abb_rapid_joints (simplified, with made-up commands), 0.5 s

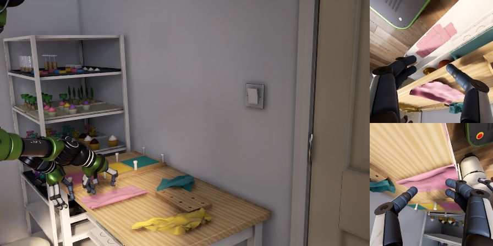R joints -25 -27 99 -50 -26 -86, 384 -94 874, 35 37 -86, -89 41 -19, 56, tips 0 -37 145, 12 36 146, -12 36 146. L joints -55 -21 84 -52 -63 -50, 298 63 786, 26 -22 -94, 74 67 4, 59, tips 0 39 145, 12 -37 147, -12 -38 146. Torso joints 802. Base. Camera -134 -1303 1383, 59 78 -21, 80 -60 -3
T_ROB_R: MoveAbsJ [-24.7,-27.0,99.4,-50.0,-26.0,-86.0], v10, fine, tool0;
T_ROB_R: g_MoveTo 55.7;
T_ROB_R: Set_thumb [0.0,-37.0,145.4];
T_ROB_R: Set_index [11.5,35.8,146.2];
T_ROB_R: Set_middle [-11.5,35.7,146.3];
T_ROB_L: MoveAbsJ [-55.2,-21.0,84.3,-52.2,-62.6,-50.4], v10, fine, tool0;
T_ROB_L: g_MoveTo 59.2;
T_ROB_L: Set_thumb [0.0,38.8,145.4];
T_ROB_L: Set_index [11.5,-37.4,146.7];
T_ROB_L: Set_middle [-11.5,-37.6,146.4];
Set_torso [802.0];
Set_base [0.0,0.0,0.0];

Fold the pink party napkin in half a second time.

T_ROB_R: MoveAbsJ [-25.4,-27.9,99.8,-56.1,-23.0,-95.1], v50, fine, tool0;
T_ROB_R: g_MoveTo 56.0;
T_ROB_R: Set_thumb [0.0,-36.8,145.4];
T_ROB_R: Set_index [11.5,36.1,146.3];
T_ROB_R: Set_middle [-11.5,36.0,146.3];
T_ROB_L: g_MoveTo 59.5;
T_ROB_L: Set_index [11.5,-37.7,146.8];
T_ROB_L: Set_middle [-11.5,-38.0,146.4];
Set_base [-0.1,0.0,0.0];
